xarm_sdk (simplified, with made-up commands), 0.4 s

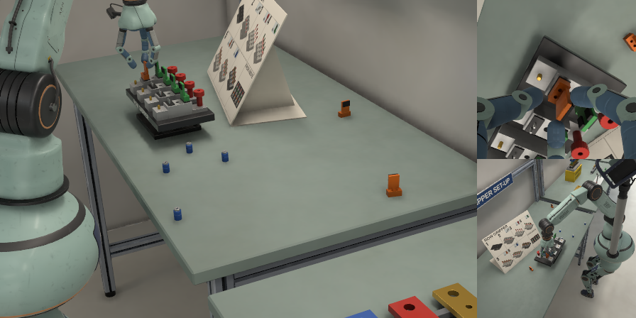R 326 447 140, 0 0 -100, 100 0 0, 31, tips 0 -23 147, 21 12 146, -21 12 146. Base. Camera -128 -1337 724, 33 84 -43, 92 -39 -6
arm.set_servo_cartesian([325.9, 446.7, 140.4, 179.8, -0.2, 90.1])
arm.set_gripper_position(187)
arm.move_thumb(0.0, -23.1, 146.5)
arm.move_index(20.7, 11.6, 146.3)
arm.move_middle(-21.0, 11.7, 146.0)
base.move(0.0, 0.0, 0.0)

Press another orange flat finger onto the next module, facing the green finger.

arm.set_servo_cartesian([349.3, 392.7, 188.0, 180.2, -0.2, 95.9])
arm.set_gripper_position(185)
arm.move_thumb(0.0, -24.2, 146.5)
arm.move_index(20.5, 11.9, 146.1)
arm.move_middle(-20.7, 11.6, 146.1)
base.move(0.1, 0.1, 0.0)
